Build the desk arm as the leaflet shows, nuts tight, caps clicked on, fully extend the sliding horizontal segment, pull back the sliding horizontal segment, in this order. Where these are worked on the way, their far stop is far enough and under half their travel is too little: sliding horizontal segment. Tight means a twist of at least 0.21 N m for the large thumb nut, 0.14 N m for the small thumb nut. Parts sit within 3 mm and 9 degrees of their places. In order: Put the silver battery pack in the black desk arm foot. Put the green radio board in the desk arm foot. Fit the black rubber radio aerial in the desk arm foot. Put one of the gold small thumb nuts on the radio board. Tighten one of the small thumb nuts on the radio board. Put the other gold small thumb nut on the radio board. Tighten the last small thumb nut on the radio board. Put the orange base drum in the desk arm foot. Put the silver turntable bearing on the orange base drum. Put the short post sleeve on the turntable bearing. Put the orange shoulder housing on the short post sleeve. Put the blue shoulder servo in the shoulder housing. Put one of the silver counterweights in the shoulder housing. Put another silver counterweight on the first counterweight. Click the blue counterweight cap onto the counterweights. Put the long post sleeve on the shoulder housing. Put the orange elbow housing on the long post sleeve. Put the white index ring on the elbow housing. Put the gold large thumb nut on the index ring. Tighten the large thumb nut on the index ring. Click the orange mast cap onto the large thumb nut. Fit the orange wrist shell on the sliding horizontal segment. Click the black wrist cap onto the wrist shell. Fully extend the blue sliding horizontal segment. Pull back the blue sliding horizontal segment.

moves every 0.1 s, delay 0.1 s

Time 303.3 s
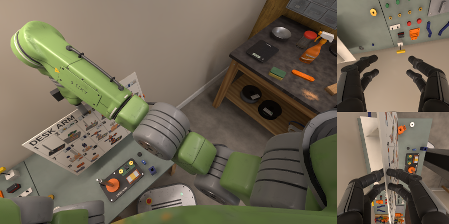C560 R436621327498600498567500426000t518481643i518493639m482494640r482482643e500583288 L339647251474582552410498457068t518542647i518458647m482458646r482542647e423632232

R538499533
R538500534
R538499535
R538498534e514502515
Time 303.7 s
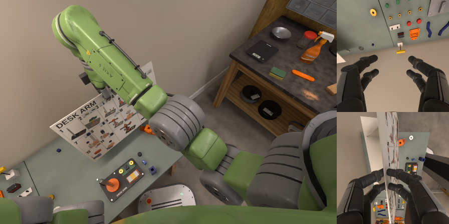C560 R451621341498600498567499426000t518481643i518493639m482494640r482482643e508583293 L339647251474582552410498457068t518542647i518458647m482458646r482542647e423632232

R538497534e513504516
R538498533
R537496533
R538498532
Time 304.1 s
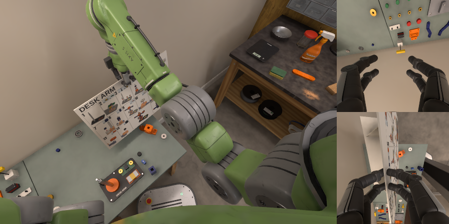C560 R466619355498600498567499426000t518481643i518493639m482494640r482482643e513582299 L339645250474582551410498457068t518542647i518458647m482458646r482542647e422631231

R536498530
R534499529
R529499524
R522499518
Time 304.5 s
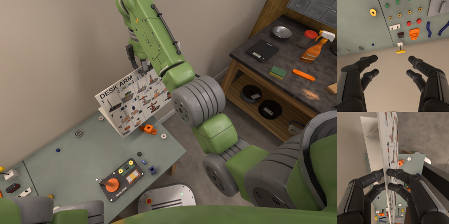C560 R480620368499600497567499426000t518481643i518493639m482494640r482482643e518580305 L339645250474582551410498457068t518542647i518458647m482458646r482542647e422632231

R512498509
hold
hold
hold
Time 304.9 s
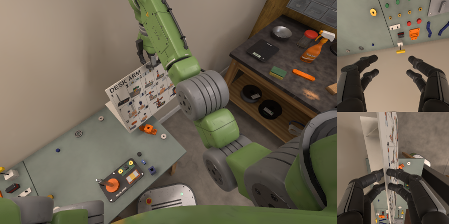C560 R483620372499600498567499426000t518481643i518493639m482494640r482482643e519580307 L339645250474582551410498457068t518542647i518458647m482458646r482542647e422632231

L503507508499499499500t500498500i500503500m500503500r500497500e506498504
L504515519498497498500t500492500i500508500m500508500r500492500e510502509
L506525531497494496500t500488500i500512500m500512500r500488500e513506513
L507531538496491494500t500495500i500504500m500503500r500497500
